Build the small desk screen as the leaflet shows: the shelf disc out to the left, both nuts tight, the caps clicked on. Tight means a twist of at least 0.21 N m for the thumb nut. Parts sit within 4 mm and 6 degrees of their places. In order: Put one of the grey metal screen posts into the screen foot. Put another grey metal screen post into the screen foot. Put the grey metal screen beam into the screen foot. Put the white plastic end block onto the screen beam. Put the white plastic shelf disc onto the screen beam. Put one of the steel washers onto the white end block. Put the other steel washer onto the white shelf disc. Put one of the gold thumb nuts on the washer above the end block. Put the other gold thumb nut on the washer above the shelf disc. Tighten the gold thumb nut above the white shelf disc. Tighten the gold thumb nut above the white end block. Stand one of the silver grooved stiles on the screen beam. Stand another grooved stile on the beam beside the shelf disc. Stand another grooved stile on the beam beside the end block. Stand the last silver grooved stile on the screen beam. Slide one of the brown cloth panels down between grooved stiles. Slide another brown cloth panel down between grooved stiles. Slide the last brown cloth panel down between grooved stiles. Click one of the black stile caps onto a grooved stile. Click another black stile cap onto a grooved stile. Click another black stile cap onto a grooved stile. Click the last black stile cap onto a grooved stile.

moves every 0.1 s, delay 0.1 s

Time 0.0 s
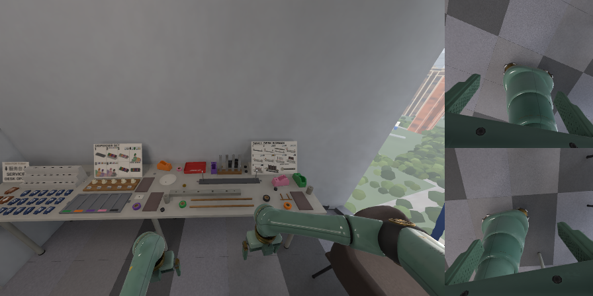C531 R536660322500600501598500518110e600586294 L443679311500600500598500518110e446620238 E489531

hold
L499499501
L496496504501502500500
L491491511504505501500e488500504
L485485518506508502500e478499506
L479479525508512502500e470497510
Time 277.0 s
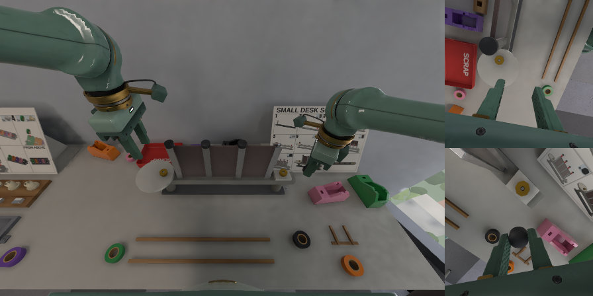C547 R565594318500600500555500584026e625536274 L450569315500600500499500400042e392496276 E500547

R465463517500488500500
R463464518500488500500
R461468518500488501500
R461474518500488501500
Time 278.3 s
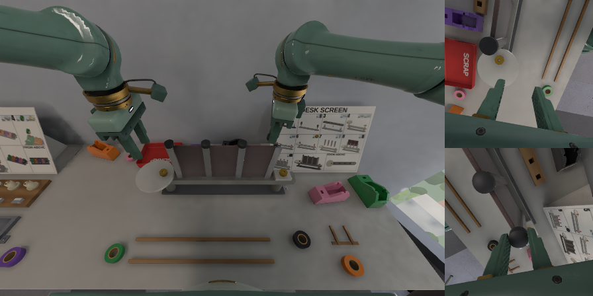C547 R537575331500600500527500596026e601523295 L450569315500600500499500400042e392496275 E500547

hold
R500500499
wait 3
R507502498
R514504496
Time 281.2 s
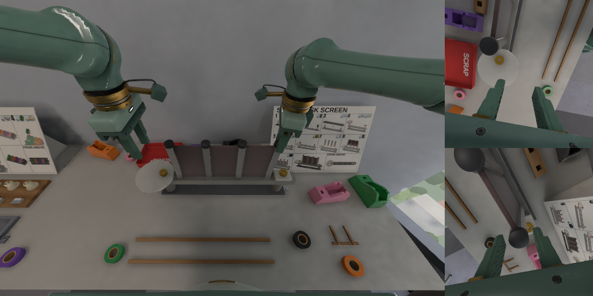C547 R543580329500600500527500596041e606527293 L450569315500600500499500400042e392496275 E500547

hold
hold
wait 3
R501487497 L486496495
R503476493 L470493490
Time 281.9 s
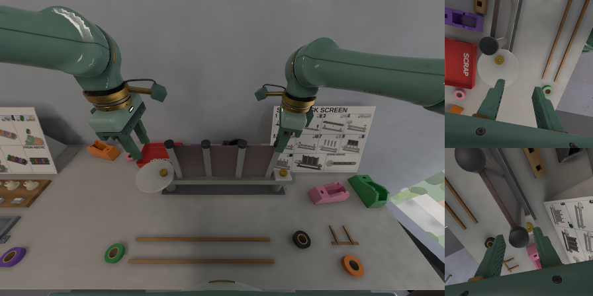C547 R543580329500600500527500596041e606527293 L450569315500600500499500400042e392496275 E500547

R507471480 L457489486
R511475468500500500540 L451487484500500500540
R516482460500500500540 L449486484500500501540e466521460
R518488457499500500540 L449487483499500501540e469527462
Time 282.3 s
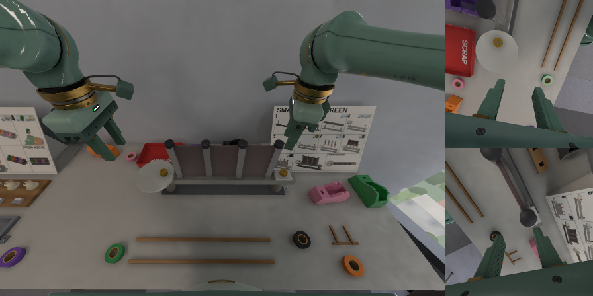C547 R546570322499600500527500596056e610520288 L434565310501600500500500400053e380500263 E500547

R518494456499500499528 L448489484499500501528
R516498458 L449492484
R513502465 L458497487
R510505475 L470502490
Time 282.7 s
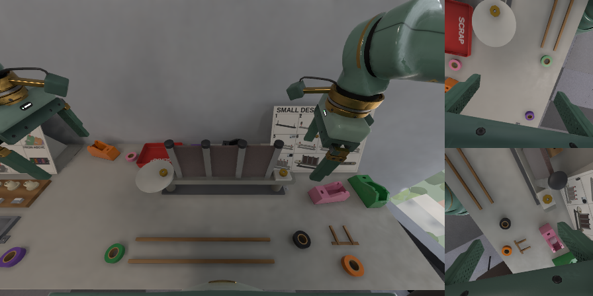C547 R553567304500600501527499596110e620518277 L413561304501600500500500400110e368513247 E500547

R506505487 L483503495
R502503495499500500500
R500500499
hold
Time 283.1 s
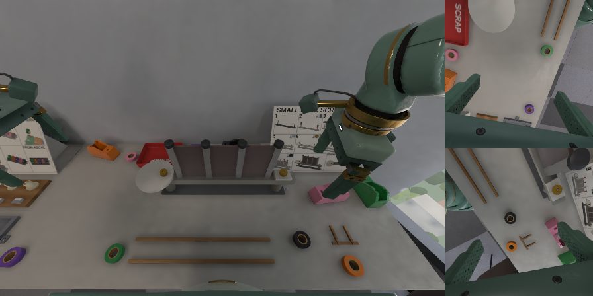C547 R555568298500600500527500596110e623519273 L405561301501600500500500400110e365520242 E500547

hold
hold
L500500499
hold
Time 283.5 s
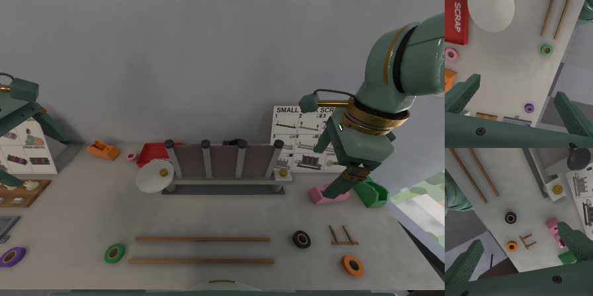C547 R555568298500600500527500596110e623519273 L405561301500600500500500400110e365520242 E500547

hold
hold
hold
hold
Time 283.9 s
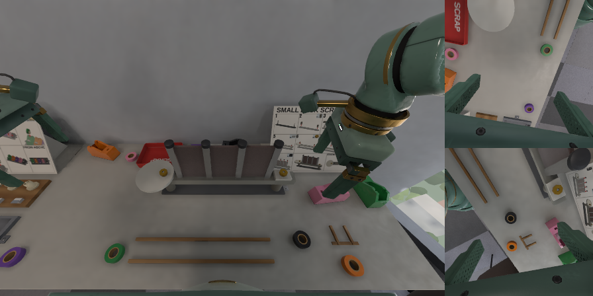C547 R555568298500600500527500596110e623519273 L405562301500600500500500400110e365520242 E500547

done
